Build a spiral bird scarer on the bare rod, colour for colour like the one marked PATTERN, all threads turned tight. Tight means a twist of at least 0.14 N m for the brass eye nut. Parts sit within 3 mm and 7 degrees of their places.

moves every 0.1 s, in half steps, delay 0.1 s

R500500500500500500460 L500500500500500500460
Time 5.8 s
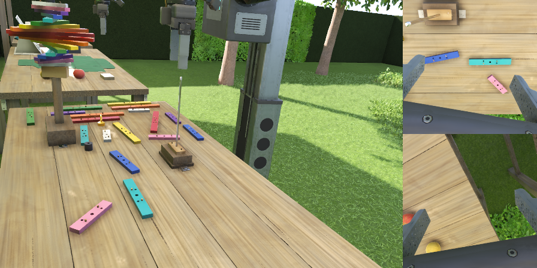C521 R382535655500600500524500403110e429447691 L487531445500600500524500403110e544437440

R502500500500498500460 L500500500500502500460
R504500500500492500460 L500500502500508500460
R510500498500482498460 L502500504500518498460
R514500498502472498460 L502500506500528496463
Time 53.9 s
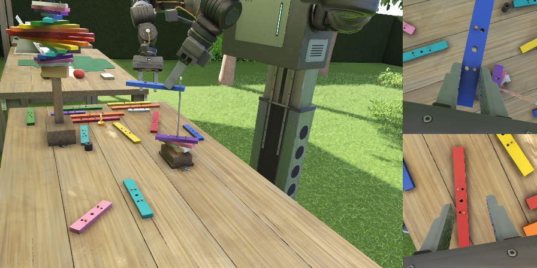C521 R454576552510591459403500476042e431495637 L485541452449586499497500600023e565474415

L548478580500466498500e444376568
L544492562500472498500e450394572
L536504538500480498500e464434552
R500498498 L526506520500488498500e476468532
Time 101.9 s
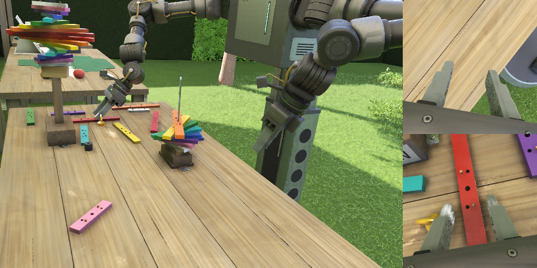C521 R406603542440574470455500589042e436509613 L542576436466591525559500580042e623494407

hold
R500502500
hold
R500500500500502500460
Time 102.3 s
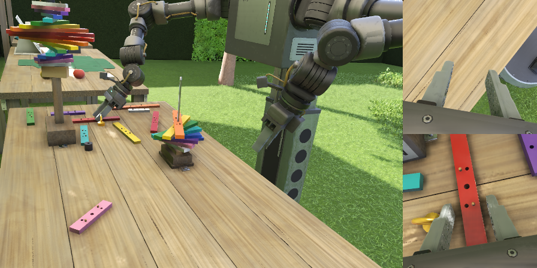C521 R406604542440574469455500589042e436510613 L542576436466591525559500580042e623494407

R500498500500502500460
R500500500500500500460
R500500500500500500463
hold
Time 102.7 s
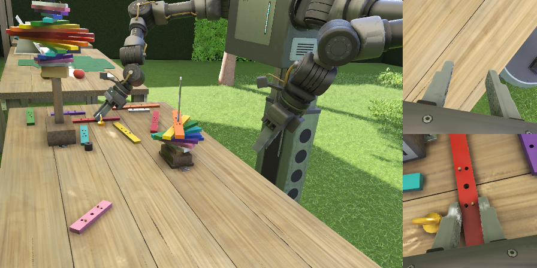C521 R406604542440574470455500589024e436510613 L542576436466591525559500580042e623494407

hold
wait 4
R500490500e496484498
R502476500500498500500e496478502
R504452498500492500500
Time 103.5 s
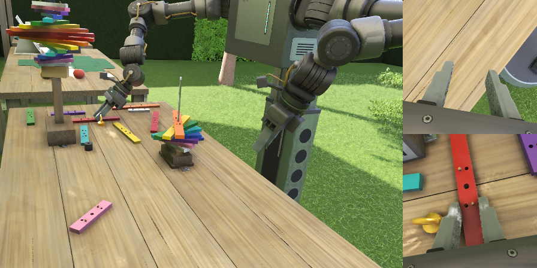C521 R406603542440574470455500589023e435508613 L542576436466591525559500580042e623494407

R510432498500484500500
R524406492500472500500
R544392486500460500500
R566388478500454500500e504420546
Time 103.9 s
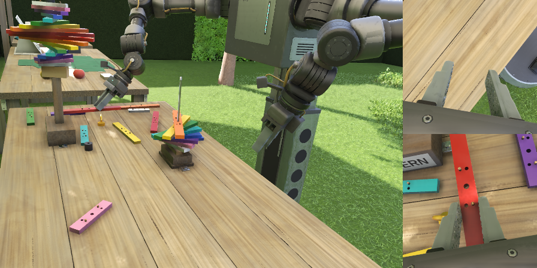C521 R408591541444574464446500584023e435500618 L542576436466591525559500580042e623494407

R584390472500450500500e504422536
R596398465500450500500e506424518
R602404459500450500500
R604412447500450498500
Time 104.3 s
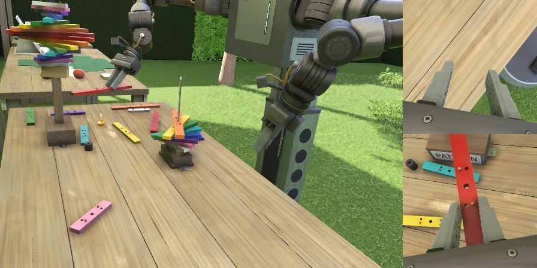C521 R426567535460574446419500559023e436481626 L542576436466591525559500580042e623494407

R604418435500450498500
R600424423500450500500
R596430413500450500500e506444432
R589438402500450500500
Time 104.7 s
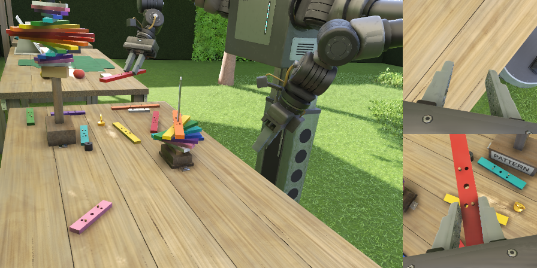C521 R446551522481574436404500528023e437470616 L542576436466591525559500580042e623494407

R583444394500450500500
R579452388500450500500
R575460384500450500500e517480400
R571470386500450498500e521490398
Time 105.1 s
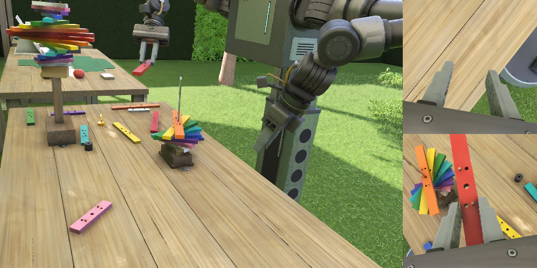C521 R463540500504575434400500494023e439464597 L542576436466591525559500580042e623494407

R567478394498452498500e525496400
R562488410498458500500e522506412
R552498430498466500500e522510424
R538502454498478500500
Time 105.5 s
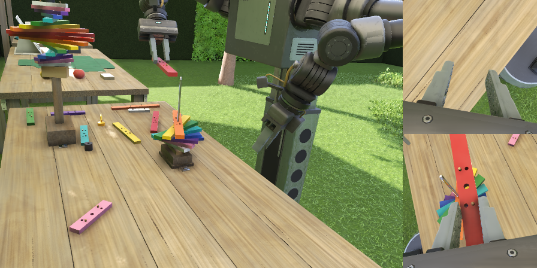C521 R474536482523575437406500466023e443464583 L542576436466591525559500580042e623494407

R524502474500486500500
R512502490
hold
hold
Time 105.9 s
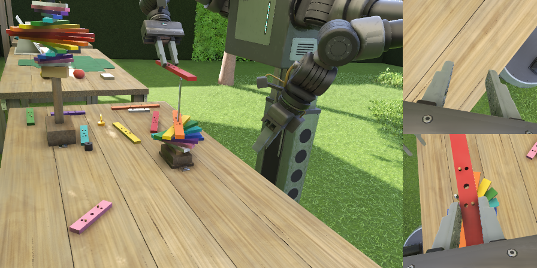C521 R480537475530575441411500455023e446465574 L542576436466591525559500580042e623494407

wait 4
R498500502
hold
hold
hold
